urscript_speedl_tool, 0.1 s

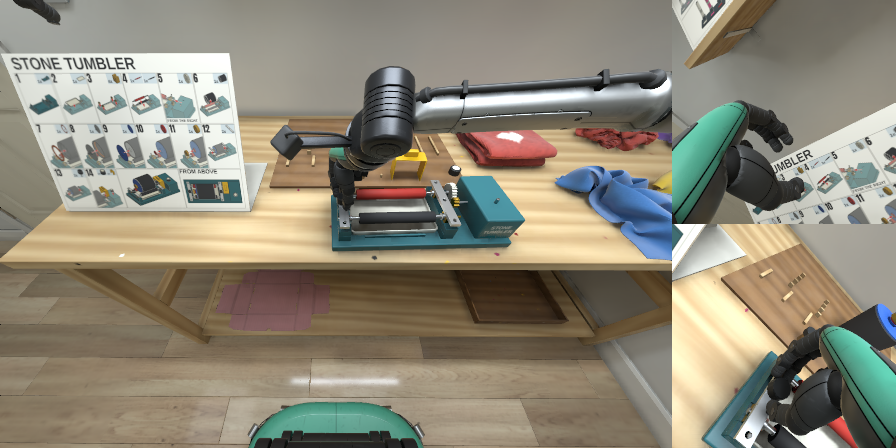R 12 293 322, 0 100 0, -23 0 97, 24, tips 13 23 124, 24 62 126, 7 62 125, -10 42 56, -22 41 51. L -335 21 374, -9 87 48, 15 49 -86, 38, tips 15 -20 125, 24 -73 125, 6 -73 125, -10 -40 66, -21 -39 59. Base. Head 0 34. Camera 374, 0 76 65, 100 0 0

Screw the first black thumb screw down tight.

speedl(in_tool([0.002, -0.002, -0.009, 0.02, 0.04, -1.73]), a=5) # right
rq_move(160) # right
set_thumb([0.008, 0.025, 0.000]) # right
set_index([-0.001, 0.016, -0.001]) # right
set_middle([0.000, 0.000, 0.000]) # right
set_ring([0.000, -0.023, 0.004]) # right
set_little([0.000, 0.000, 0.000]) # right
speedl(in_tool([0.000, 0.000, 0.000, 0.00, 0.00, 0.00]), a=5) # left
rq_move(154) # left
set_thumb([0.000, 0.000, 0.000]) # left
set_index([0.000, 0.000, 0.000]) # left
set_middle([0.000, 0.000, 0.000]) # left
set_ring([0.000, 0.000, 0.000]) # left
set_little([0.000, 0.000, 0.000]) # left
set_base([0.000, 0.000, 0.00])
set_head([0.00, 0.00])
